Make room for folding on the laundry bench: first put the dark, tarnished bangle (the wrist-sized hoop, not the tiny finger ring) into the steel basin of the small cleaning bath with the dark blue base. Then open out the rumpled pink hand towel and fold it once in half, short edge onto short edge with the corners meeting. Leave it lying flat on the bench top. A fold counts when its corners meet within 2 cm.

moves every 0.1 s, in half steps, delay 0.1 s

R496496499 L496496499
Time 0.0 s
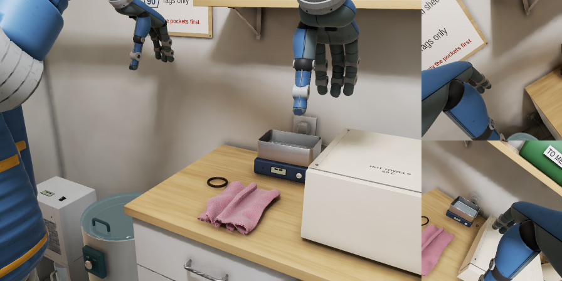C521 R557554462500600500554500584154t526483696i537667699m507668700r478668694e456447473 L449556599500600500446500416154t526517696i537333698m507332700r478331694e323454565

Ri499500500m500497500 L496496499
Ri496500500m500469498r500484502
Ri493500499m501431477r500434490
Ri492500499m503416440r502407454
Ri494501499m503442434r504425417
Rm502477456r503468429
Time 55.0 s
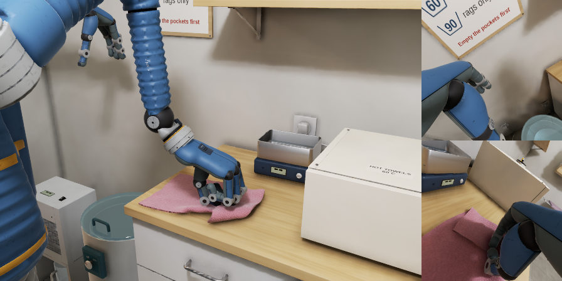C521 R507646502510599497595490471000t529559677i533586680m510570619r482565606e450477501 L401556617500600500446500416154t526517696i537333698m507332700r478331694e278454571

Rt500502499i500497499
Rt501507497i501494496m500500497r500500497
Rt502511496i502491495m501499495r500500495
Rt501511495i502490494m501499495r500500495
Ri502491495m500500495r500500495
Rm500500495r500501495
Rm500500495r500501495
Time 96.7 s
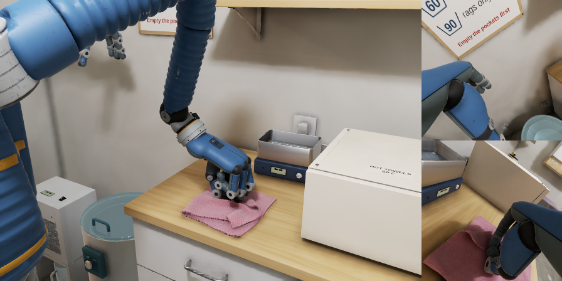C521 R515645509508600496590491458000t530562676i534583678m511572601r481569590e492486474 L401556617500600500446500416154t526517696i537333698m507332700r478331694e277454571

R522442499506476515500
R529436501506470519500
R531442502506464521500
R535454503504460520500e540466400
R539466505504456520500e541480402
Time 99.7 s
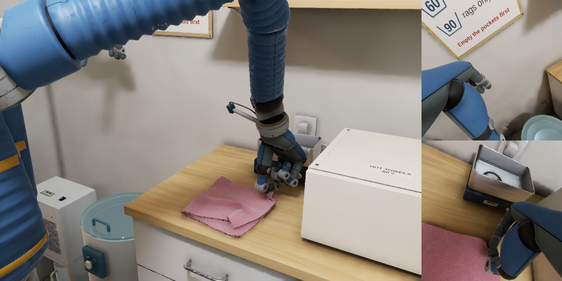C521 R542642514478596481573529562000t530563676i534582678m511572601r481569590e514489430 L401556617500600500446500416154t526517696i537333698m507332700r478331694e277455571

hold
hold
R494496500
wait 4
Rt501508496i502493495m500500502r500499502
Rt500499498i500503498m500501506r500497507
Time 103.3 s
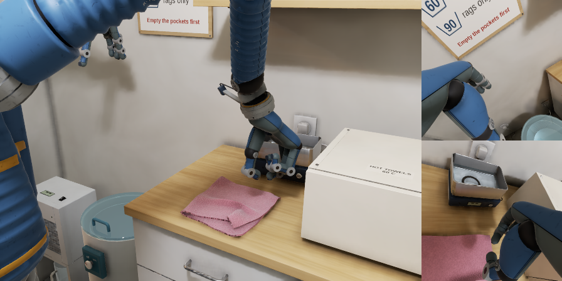C521 R536628507479597489591523533011t529549676i532602679m511570620r482564606e507472428 L401556617500600500446500416154t526517696i537333698m507332700r478331694e277455571

R467494453496548492500
R467494455496548492500
R467494455494550492500
R465494454494550492500
R464494456495550490500
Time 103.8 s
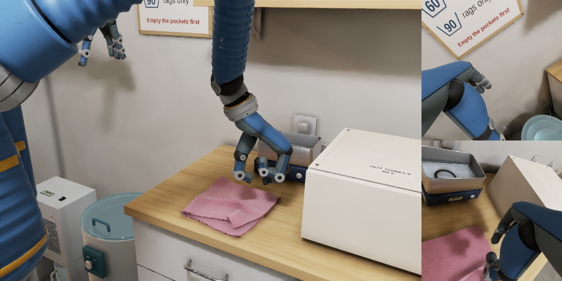C521 R530627498482598495598518502011t529549676i532602679m511570620r482564606e504468432 L401556617500600500446500416154t526517696i537333698m507332700r478331694e277455571

R464494456495548490500
R464494456497548491500
R464494456496548492500
R465496454496548492500
R464496456496548492500
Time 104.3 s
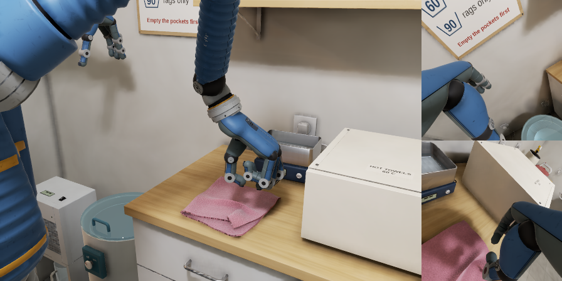C521 R525626491488599499595511470011t529549676i532602679m511570620r482564606e500466438 L401556617500600500446500416154t526517696i537333698m507332700r478331694e278455571

R464496456496548492500
R464494456496550492500
R464494456496550492500
R464494456496550492500
R463494458496548492500
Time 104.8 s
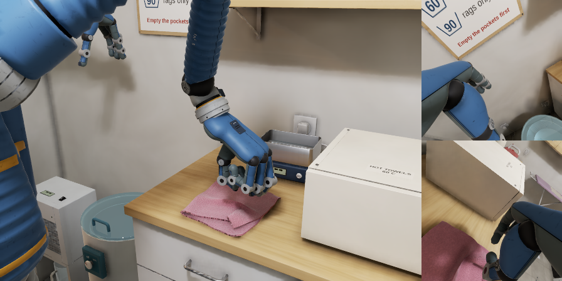C521 R519626483493600501580506441011t529549676i532602679m511570620r482564606e498465443 L401556617500600500446500416154t526517696i537333698m507332700r478331694e278455571

R465494459496546492500
R467496461496544492500
R471496467497538495500
R477496473497530495500
R483496482499520497500
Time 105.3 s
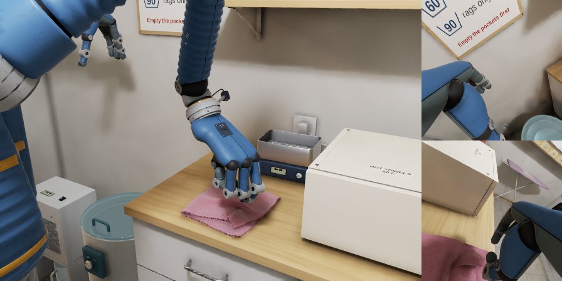C521 R514625476499600501560501420011t529549676i532602679m511570620r482564606e497466446 L401556617500600500446500416154t526517696i537333698m507332700r478331694e278455571

R489496488498512499500
hold
hold
R496498499
hold
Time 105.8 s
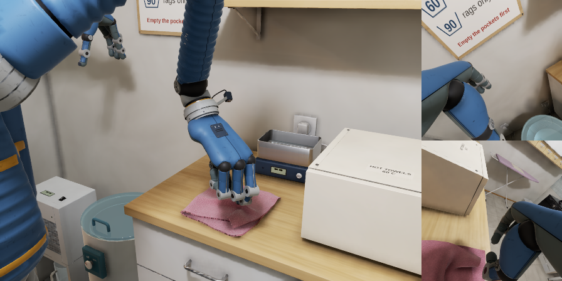C521 R512625474500600500554500416011t529549676i532602679m511570620r482564606e497466447 L401556617500600500446500416154t526517696i537333698m507332700r478331694e278455571

hold
hold
R498498499500506500500
R497502501502514501500
R497506501502526501500
R497510501503534499500
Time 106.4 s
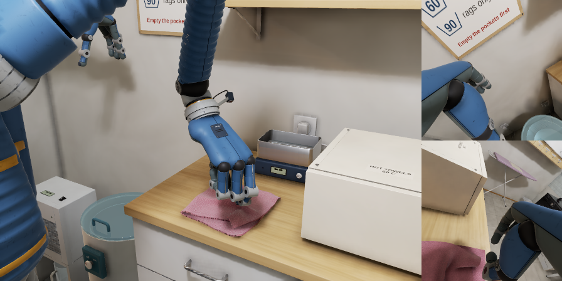C521 R512626474500600500549500413011t529549676i532602679m511570620r482564606e498467447 L401556617500600500446500416154t526517696i537333698m507332700r478331694e278455571

R497514501503542499500
R497516503503546499500
R497516503504548501500
R497516503504550501500
R497516503504550501500
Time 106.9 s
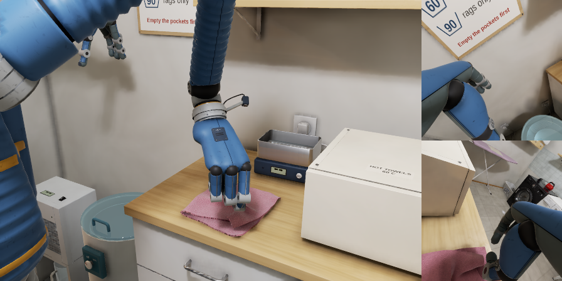C521 R512629475501600502522501402011t529549676i532602679m511570620r482564606e501473447 L401556617500600500446500416154t526517696i537333698m507332700r478331694e278455571

R497516503504550501500
R497518503504550501500
R497516503504550499500
R497516501504550499500
R497516501504550499500
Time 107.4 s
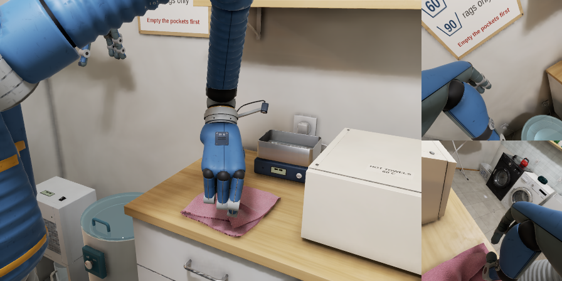C521 R512633476501600503488503401011t529549676i532602679m511570620r482564606e505479446 L401556617500600500446500416154t526517696i537333698m507332700r478331694e277455571

R497520501504546501500
R496526501504540501500
R497538501502528501500
R497548501
R497552501
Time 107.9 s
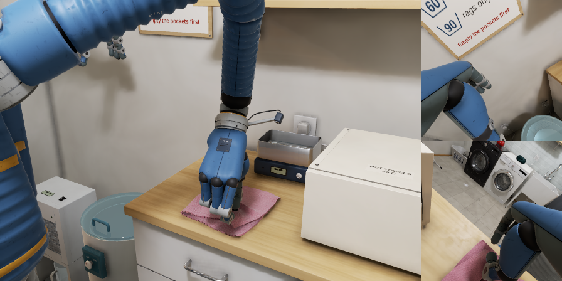C521 R512639476502600504464504407011t529549676i532602679m511570620r482564606e509486445 L401556617500600500446500416154t526517696i537333698m507332700r478331694e277455571

R496546501
R496530501
R496516499
hold
hold
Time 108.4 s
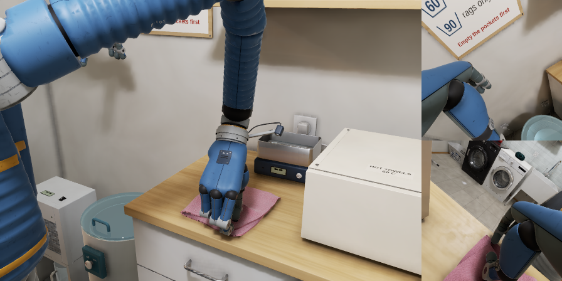C521 R512646477502600504463504407011t530549676i532602679m511570620r482564606e509490447 L401556617500600500446500416154t526517696i537333698m507332700r478331694e277455571

Rt500499500
hold
Rt500504500i500496500
Rt500505500i500495500
Ri501495500
Rt500502500i501495500
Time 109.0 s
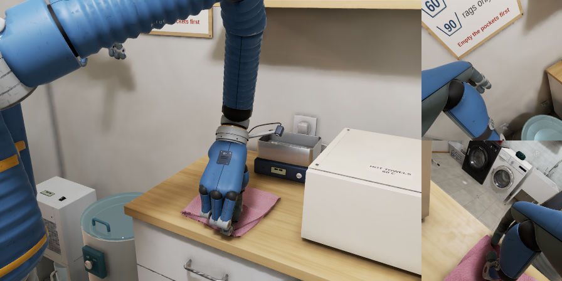C521 R512646477502600504463505407005t530553676i532598679m511570620r482564606e509490447 L401556617500600500446500416154t526517696i537333698m507332700r478331694e277455571

Rt500502500i501495500
Rt500502500i500495500
Rt500503500i500495500
Rt500504500i500495500
Rt500504500i501494500
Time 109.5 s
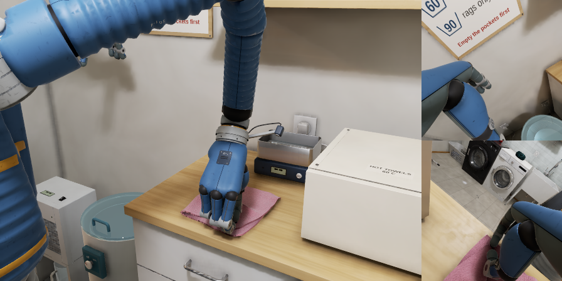C521 R512646477502600504463505407000t530556676i533590679m511570620r482564606e509490447 L401556617500600500446500416154t526517696i537333698m507332700r478331694e277455571

Rt500504500i501494500
Rt500504500i501494499
Rt500504500i501495499
Rt500505500i500497499
Rt500505499
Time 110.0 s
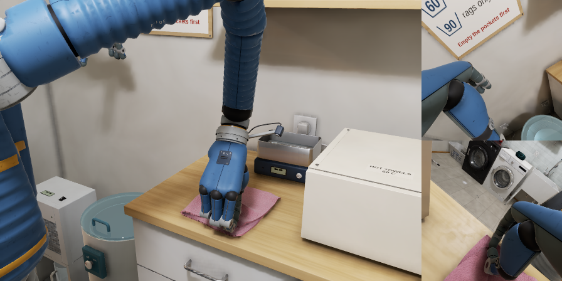C521 R512646477502600504463505407000t530561677i534583679m511570620r482564606e509490447 L401556617500600500446500416154t526517696i537333698m507332700r478331694e277455571

Rt500506499
hold
Rt500506499
Rt500506499
Rt501503498
Rt501506496i501493496m500500496r500501497
Rt502510495i502489494m500499495r500500495
Rt502512494i502488493m500499495r500500495
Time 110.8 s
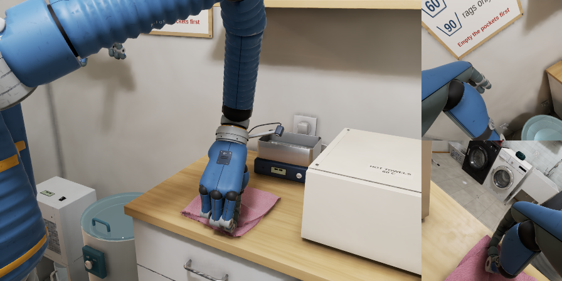C521 R512646477502600504463505407000t529564676i534584679m511570617r482565604e509490447 L401556617500600500446500416154t526517696i537333698m507332700r478331694e277455571

Rt502512495m500500495r500500495
Rm500500495r500500495
Rm500500495r500501496
Rm500500495r500501496
Rm500500495r500501496
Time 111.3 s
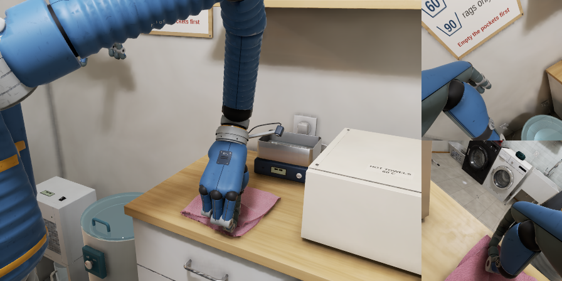C521 R512646477502600504463505407000t529564676i534583679m511570609r482565596e509490447 L401556617500600500446500416154t526517696i537333698m507332700r478331694e277455571

Rm500500495r500501496
Rm500501496r500501497
Rm500501497r500502497
R496494499m500502498
R497484495504494499500r500502499
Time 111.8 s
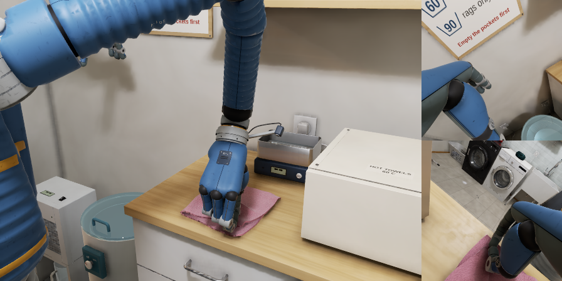C521 R512646477502600504463505407000t529564676i534583679m511571602r481568591e509490447 L401556617500600500446500416154t526517696i537333698m507332700r478331694e277455571

R499472489507488498500m500501499e494474492
R502464482509480497500e493458477
R502460475512472496500
R505468468512466496500
R506478464513460498500
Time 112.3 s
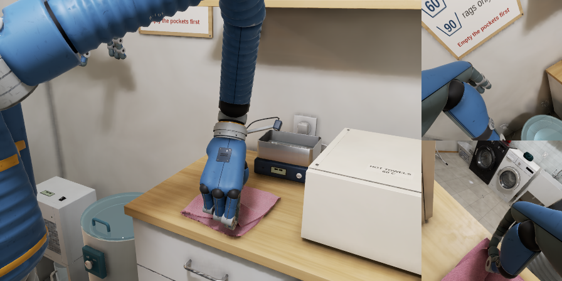C521 R513641475503599510474511404000t529565676i534583679m511572601r481569590e508482441 L401556617500600500446500416154t526517696i537333698m507332700r478331694e277455571

R507486460513456498500
R507492460513456498500
R505498466511460498500
R503502473509466499500
R501512485504474499500t501505498i500497498m500499501r500499501
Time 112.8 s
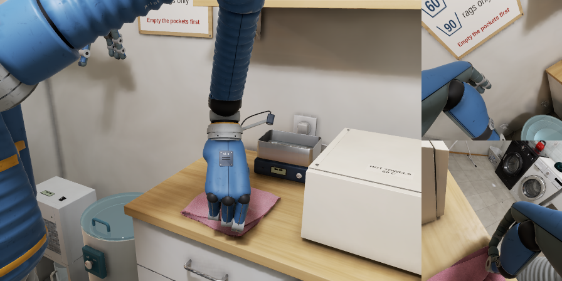C521 R514640468500598520501520402000t529565676i534583679m511572601r481569590e509476431 L401556617500600500446500416154t526517696i537333698m507332700r478331694e277455571

R499520496503480499500m500499504r500498504
R499518502i501496497m500499506r500498505
Rt502506497i501495497m500500501r500500501
R498502499498498499500t501504498i501497498m500501496r500501496
Rt501501499i501499499m500500498r500501498
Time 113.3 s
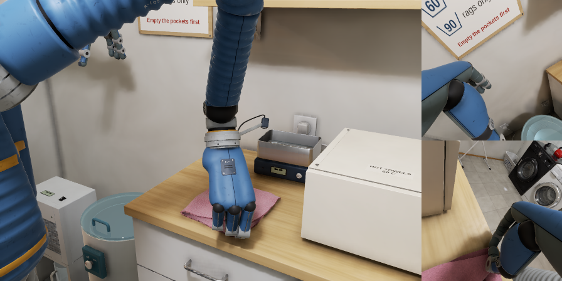C521 R515643468497597522512522403000t529565676i534585679m511571605r482568593e509478432 L401556617500600500446500416154t526517696i537333698m507332700r478331694e278455571

Rm500499503r500499503
R498496499500500500500i500499499m500499506r500498505
Rr500499504
R498494499m500500503
R502486494500494500500r500500501
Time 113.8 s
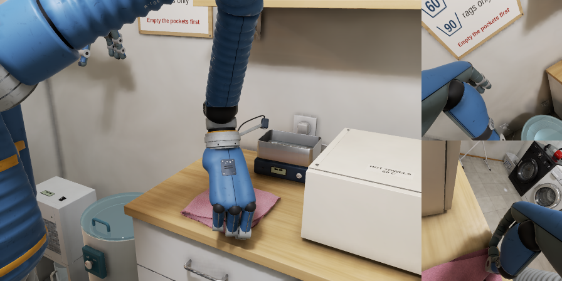C521 R515643468497598522512522403000t529564676i534586679m511571608r482567596e509478432 L401556617500600500446500416154t526517696i537333698m507332700r478331694e278455571

R508474490500486500500
R514464484500478500500
R518460479500472500500r500500501
R520476479500472500500
R519498481501474498500
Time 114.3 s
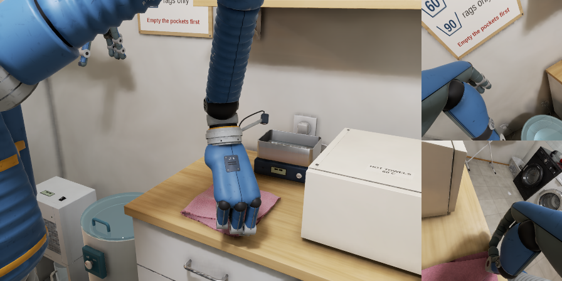C521 R517639465494598521523522405000t529564676i534586679m511571609r482566597e508473426 L401556617500600500446500416154t526517696i537333698m507332700r478331694e277455571

R516518484499478497500i501499499
R513526487499482497500
R507520492
hold
hold
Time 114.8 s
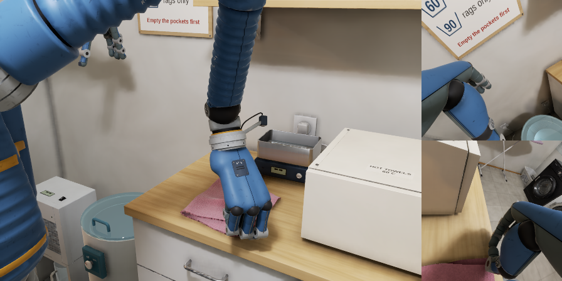C521 R520642463492598520535522409000t529564676i534586678m511571609r482567598e509475427 L401556617500600500446500416154t526517696i537333698m507332700r478331694e278455571

R499496497
hold
hold
hold
hold
hold
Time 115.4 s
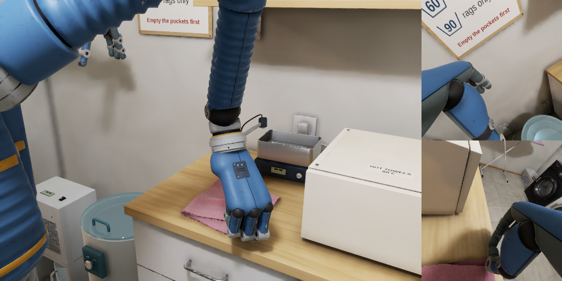C521 R520642463492598520535522409000t529564676i535586678m511571609r482567598e509475427 L401556617500600500446500416154t526517696i537333698m507332700r478331694e278455571

R498496499
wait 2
R498478499t500499500i500501500m500500501r500499501
R496458499t500492500i499508500m500499505r500499504
R490436505500502500500t500484501i498516500m499499509r500498507
R480428514498508499500t500484501i497516500m499500508r500499507
R468438525494520500500t500490500i498509500
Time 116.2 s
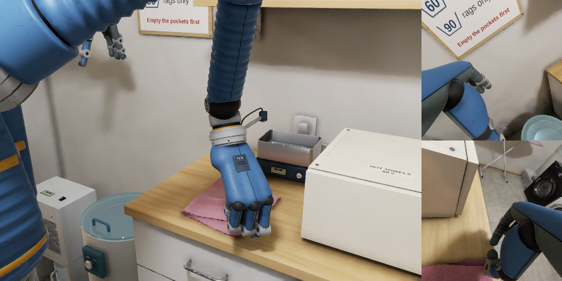C521 R520635463493598521534522409010t529550677i532601678m510570618r482564605e507471423 L401556617500600500446500416154t526517696i537333698m507332700r478331694e277455571

R459456535489532501500
R447474543487542500500t501500499m500500501
R441486550487546500500
R437490555487548500500t500501500
R435490554487548502500
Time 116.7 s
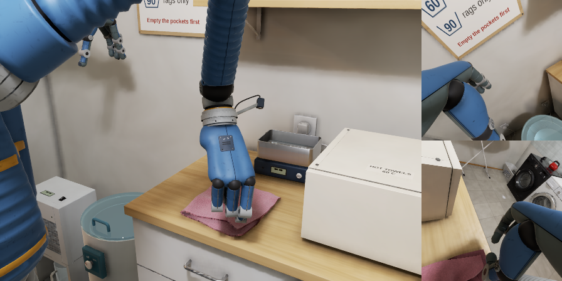C521 R512630471498599514510514402014t530547676i532604679m510570620r482565606e504470435 L401556617500600500446500416154t526517696i537333698m507332700r478331694e278455571

R433490555487548502500
R433490555489548502500
R435490554489546501500
R442492548491542501500
R453492539493534502500
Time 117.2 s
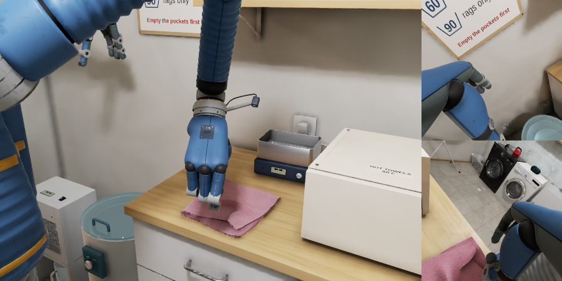C521 R500628480502600505479505402014t529547676i532604679m510570620r482565606e501474448 L401556617500600500446500416154t526517696i537333698m507332700r478331694e278454571

R463494530495526503500t500501500
R475496517
hold
hold
hold
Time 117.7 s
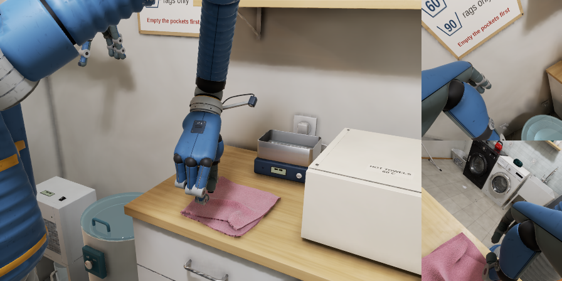C521 R496628484501600502468502405014t529548676i532604679m510570620r482565606e501476452 L401556617500600500446500416154t526517696i537333698m507332700r478331694e277454571

R498496499
hold
R499498502t500499500i500501500
R504512508
R508528513500498500500
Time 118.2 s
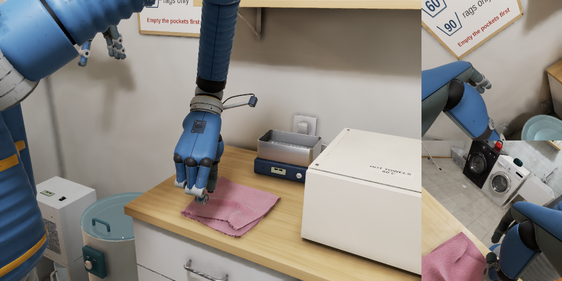C521 R496628485501600503468503405015t529547676i532605679m510570620r482565606e501476452 L401556617500600500446500416154t526517696i537333698m507332700r478331694e277454571

R514552520500496500500e500550549
R518568523500494500500
R514572520
R509568511
R503556505
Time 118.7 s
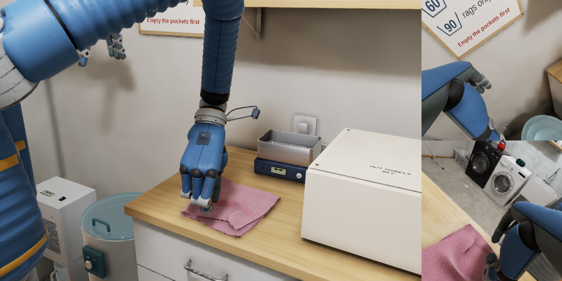C521 R499640488500600501471501404015t529547676i532605679m510570620r482565606e502486460 L401556617500600500446500416154t526517696i537333698m507332700r478331694e278454571

R498546499
R496530499
hold
R498504499503500499500
hold
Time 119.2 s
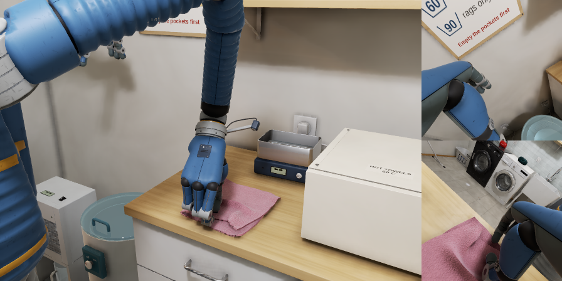C521 R499647489501600502471502404015t529547676i532605679m510570620r482565606e502490462 L401556617500600500446500416154t526517696i537333698m507332700r478331694e277454571

hold
Ri499499500
Rt500504500i500496500
Rt500505500i500495500
Ri501495500
Ri501495500
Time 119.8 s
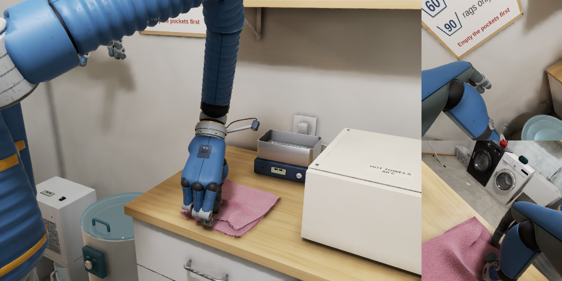C521 R499647489501600503471503404009t529551676i532601679m510570620r482565606e502490462 L401556617500600500446500416154t526517696i537333698m507332700r478331694e277454571

Ri500495500
Rt500502500i500495500
Rt500503500i500495500
Rt500504500i501494500
Rt500504500i501494500
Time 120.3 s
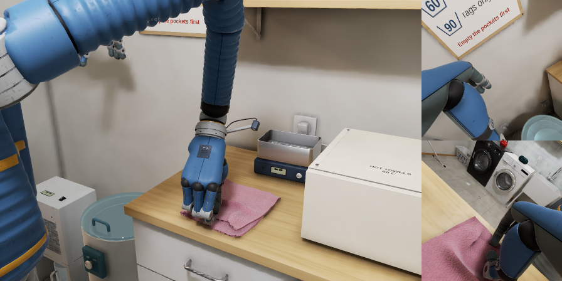C521 R499647489501600503471503404003t529554676i532594679m510570620r482565606e502490462 L401556617500600500446500416154t526517696i537333698m507332700r478331694e277454571

Rt500504500i501494500
Rt500504500i500494500
Rt500504500i500494499
Rt500505499i501493498
Rt500505499
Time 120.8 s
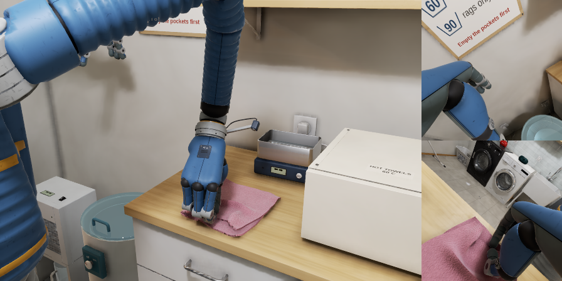C521 R499647489501600503471503404000t529559676i533586679m510570620r482565606e502490462 L401556617500600500446500416154t526517696i537333698m507332700r478331694e277454571

Rt500505500
Rt500504500
Rt500505500i500499500
Rt501503498i501495497m500500499r500500499
Rt501507496i501491495m500500495r500500495
Rt502510495i503487493m500499495
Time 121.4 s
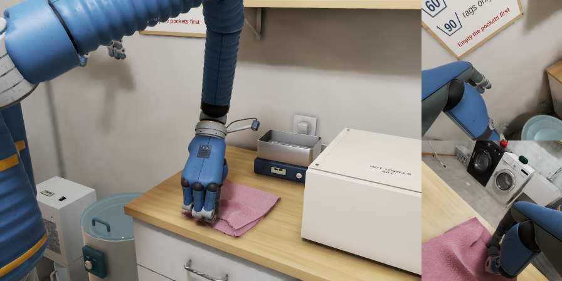C521 R499647489501600503471503404000t529563676i534584679m511570618r482565604e502490462 L401556617500600500446500416154t526517696i537333698m507332700r478331694e277454571

Rm500499495r500500495
Rm500500495r500500495
Rm500500495r500501495
Ri500489494m500500495r500501496
Rm501500495r500501496
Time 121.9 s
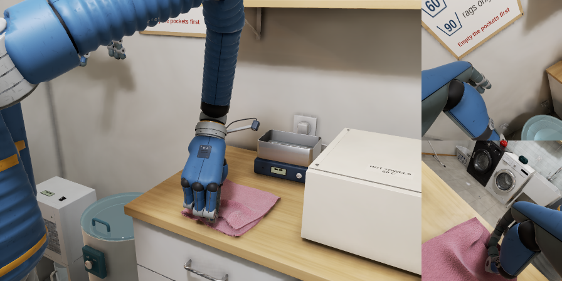C521 R499647489501600503471503404000t530564676i535583679m511569609r482566596e502490462 L401556617500600500446500416154t526517696i537333698m507332700r478331694e277454571

Rm501500495r500501496
Rm500500495r500501496
Rm500501496r500502497
Rm500502498
Rm500502498r500502499
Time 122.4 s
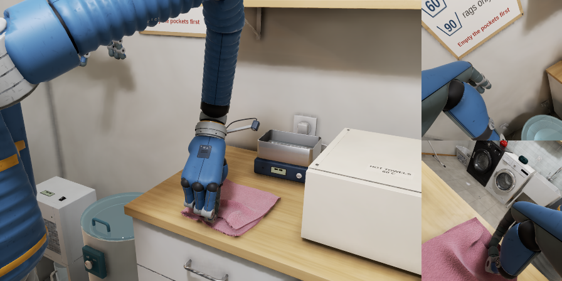C521 R499647489501600503471503404000t529564676i534583679m511571602r481568590e502490462 L401556617500600500446500416154t526517696i537333698m507332700r478331694e277454571

R497494497
R496482494503500499500
R492466491507500498500
R487452487509500497500
R486446485512500496500
R480452483512506496500
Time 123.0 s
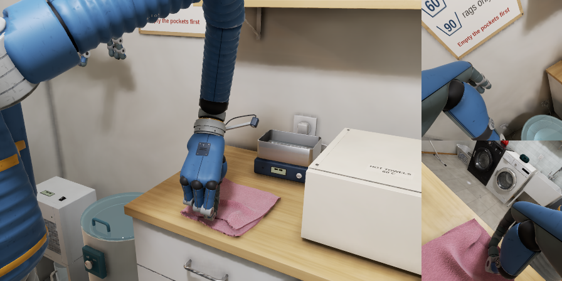C521 R498642488502600506471507405000t529564676i534583679m511572601r481569590e502484457 L401556617500600500446500416154t526517696i537333698m507332700r478331694e277454571

R478460484512510496500
R473472487512516496500t501504498i500497497m500500502r500499501
R472482489512518496500m500499504r500498503
R470494490512520496500t501505498i501496497m500500502r500499501
R469504492511522498500t501503499i501497498m500501496r500501497
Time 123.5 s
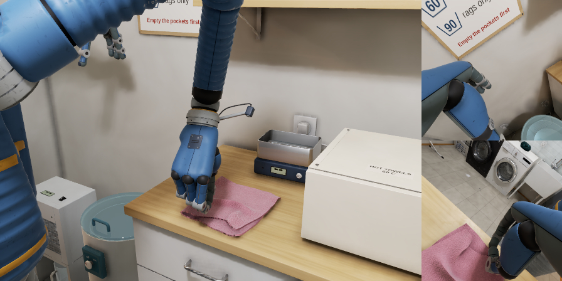C521 R495637486507599515464516408000t529564675i534584679m511571604r482568592e502476449 L401556617500600500446500416154t526517696i537333698m507332700r478331694e278455571

R470516494509520499500t501500499i501500499m500501497r500502498
R473524497504518499500m500499502r500500502e502518518
R477530499503514499500m500499506r500498505
R480528502503512499500m500499506r500498505
R485520501t500501500m500499505r500499504
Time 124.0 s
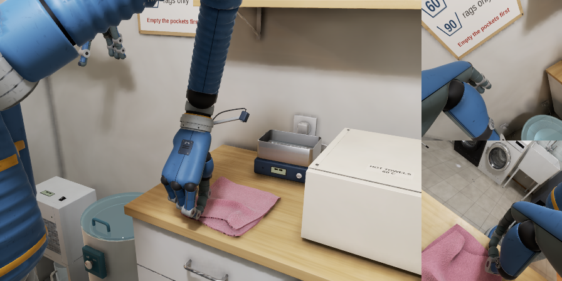C521 R490641486511598518454521414000t529563675i534585678m511571605r482567593e502477451 L401556617500600500446500416154t526517696i537333698m507332700r478331694e278454571

Rr500499503
hold
Rm500500501
hold
hold
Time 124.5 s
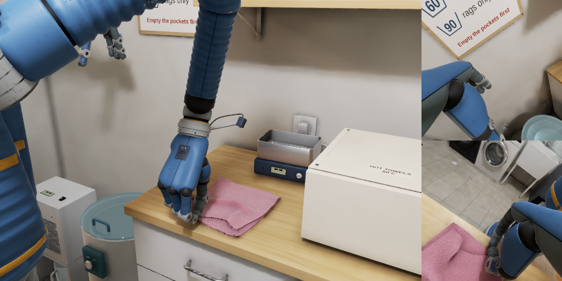C521 R489643486511598519451522415000t529563675i534585678m511570609r482566597e502478451 L401556617500600500446500416154t526517696i537333698m507332700r478331694e278454571

R503494503495498503500
R511492506492492504500t500496500i499504500m500500503r500500503
R520490511485486506500t500488502i498513500m500500507r500499506
R529488514481480506500t500484501i497518500m499500509r500499508
R534486518478476509500i498514500m499500504r500499506
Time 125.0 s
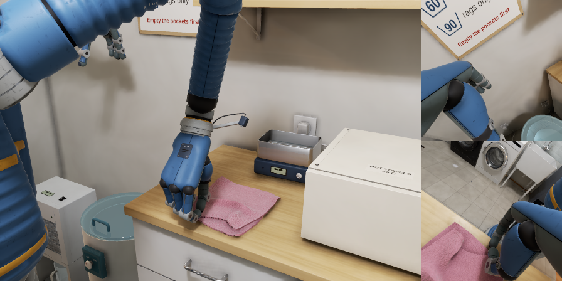C521 R491642486508599515455517413001t529555676i533594678m511570615r482565602e503480453 L401556617500600500446500416154t526517696i537333698m507332700r478331694e278454571

R535486520475474511500m500500503
R532488519476474509500
R526494517477476507500
R519502513484482505500t501500500
R516510510489488502500
